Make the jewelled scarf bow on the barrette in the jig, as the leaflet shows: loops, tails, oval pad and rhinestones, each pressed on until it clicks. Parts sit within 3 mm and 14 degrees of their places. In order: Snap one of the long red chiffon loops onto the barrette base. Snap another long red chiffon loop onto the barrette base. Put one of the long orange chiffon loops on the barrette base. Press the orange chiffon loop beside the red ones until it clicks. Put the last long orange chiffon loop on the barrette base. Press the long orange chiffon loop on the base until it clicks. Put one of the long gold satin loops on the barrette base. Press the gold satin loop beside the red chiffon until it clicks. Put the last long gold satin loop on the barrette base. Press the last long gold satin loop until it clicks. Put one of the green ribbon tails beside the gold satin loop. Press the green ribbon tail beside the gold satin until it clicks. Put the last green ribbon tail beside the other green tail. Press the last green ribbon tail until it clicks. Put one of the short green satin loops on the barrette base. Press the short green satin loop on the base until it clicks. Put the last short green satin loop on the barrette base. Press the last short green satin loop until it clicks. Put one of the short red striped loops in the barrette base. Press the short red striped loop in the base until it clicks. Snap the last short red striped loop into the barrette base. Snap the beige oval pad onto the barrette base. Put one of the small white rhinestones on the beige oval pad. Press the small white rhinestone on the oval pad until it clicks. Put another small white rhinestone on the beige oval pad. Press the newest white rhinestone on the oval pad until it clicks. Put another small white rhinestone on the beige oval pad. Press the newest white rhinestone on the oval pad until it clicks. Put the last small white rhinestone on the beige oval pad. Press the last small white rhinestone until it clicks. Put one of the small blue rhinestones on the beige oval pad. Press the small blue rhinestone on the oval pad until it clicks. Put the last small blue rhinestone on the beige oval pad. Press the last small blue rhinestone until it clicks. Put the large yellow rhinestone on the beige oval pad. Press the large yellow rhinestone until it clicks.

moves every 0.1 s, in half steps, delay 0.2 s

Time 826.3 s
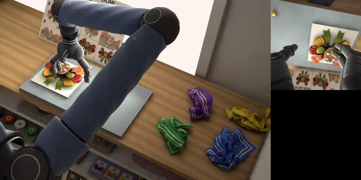C547 R466828584501600500407501537119t500428677i515574679m485567679e541704516

R500504498m500493500
R500500498m500493500
R500494498
R502490498m500494501
R502486498m500496502e489486498
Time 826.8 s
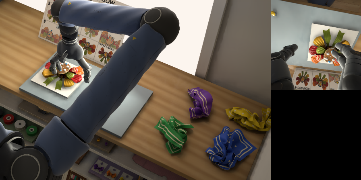C547 R466828584501600500407501537119t500428677i515574679m485566678e540703516

R500484498m500499502
R496484499m500504500
R496490499m500504499
hold
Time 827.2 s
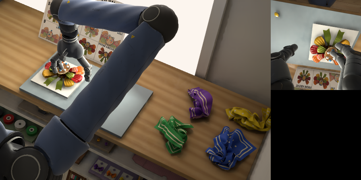C547 R466825584503600499407503538117t500428677i515574679m485562679e539701515

hold
R499496496t500505500i500497500m500497500
R501494494t500513500i500489500m500489500
R505492487m500488500
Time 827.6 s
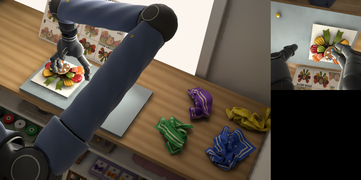C547 R466825584503600499408503538118t500429677i515574679m485565678e539700515

R511492477i500489500m500489500
R518492469t500504500i500489500m500488500
R523492464t500503500i500489500m500488500
R528496459500502502500t500505500i500489500m500488500
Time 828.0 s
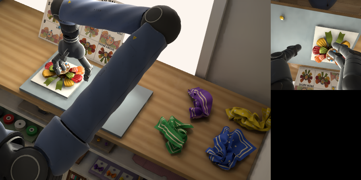C547 R469823579503600499408503538092t500441677i515560678m485551678e542700511

R530498459t500508500i500489500m500488500
R531500456500502502500t500508500i500488500m500488500e541504456
R531500454500502502500t500511500i500488500m500488500
R531500454t500512500i500488500m500487500
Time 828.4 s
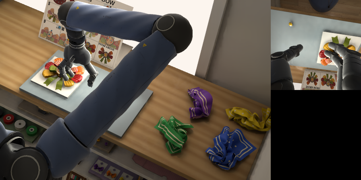C547 R476823570501600500408501539070t500449677i515546678m485537678e551700502

R531504454500502502500t500512500i500487500m500487500
R529508455t500512500i500487500m500489500
R529510455500502502500t500512500i500487500m500494500e540514450
R529512455501502504500t500512500i500487500m500497500
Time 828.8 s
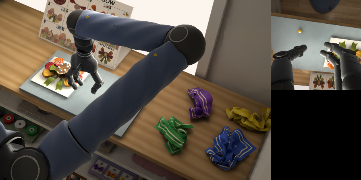C547 R483825561500600501408499540041t500463677i515531679m485522678e560702492

R531514454t500513500i500494500
R529516457t500501499i500498499m500499499
R524520460500502502500t500503499i500496499m500497499e533520462
R521526467t500504500i500497500m500499500
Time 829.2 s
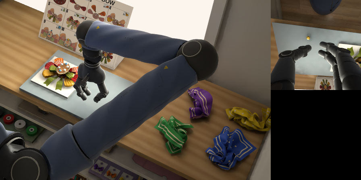C547 R490828551498600502409497541021t500476677i515521678m485519678e568706482

R518530471t500504500i500498500m500499500
R512530481t500505499i500498499m500497499
R506524488t500502500i500500499m500501500
R501516496i500501500
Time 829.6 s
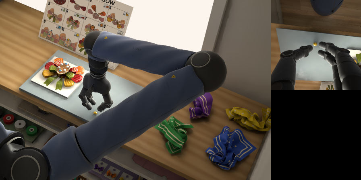C547 R494835545497600502409496542016t500479676i515518678m485517678e573711477

R498508498t500500501i500501501
R498502498
hold
hold
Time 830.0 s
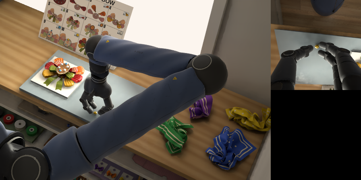C547 R495838545497600502409496542016t500480677i515519678m485518678e574713478

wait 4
R496500501500500498500
R496504501499500496500
R496508501497500497500
R496508501497500497500
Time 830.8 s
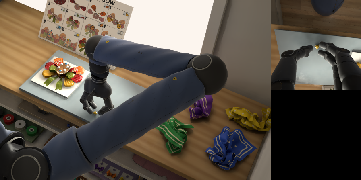C547 R495838545497600502409497542016t500480677i515519678m485518678e573712479

R498506500
R498506498
R498504498
hold
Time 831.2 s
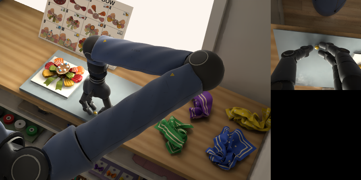C547 R495840545499600500409499542016t500480677i515519678m485518678e572713482

hold
R496500499
hold
hold
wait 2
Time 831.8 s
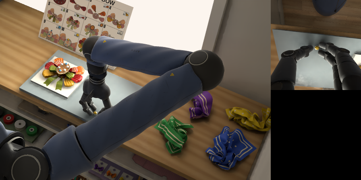C547 R494840545500600500409500542016t500480677i515519678m485518678e572713482

hold
R498500498502500502500
R500498498503500503500
R500498498503500505500e515508476
R500500498501500506500t500499500
R498500498501500504500
hold
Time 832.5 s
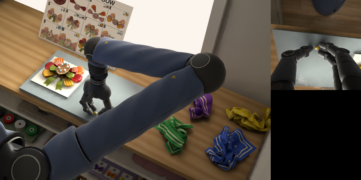C547 R495840545497600502409497542015t500481676i515519678m485518678e574714479

hold
Rt500504500i500495500m500496500
hold
Ri500494500m500495500
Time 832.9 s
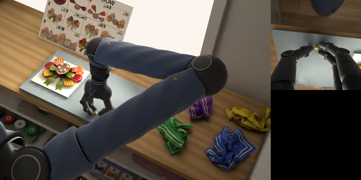C547 R495840545496600502409496542015t500481676i515518678m485518678e574714478

Rt500505500i500494500m500495500
Rt500505500i500494500m500495500
R494500499t500505500i500494500m500495500
Rt500506500m500495500
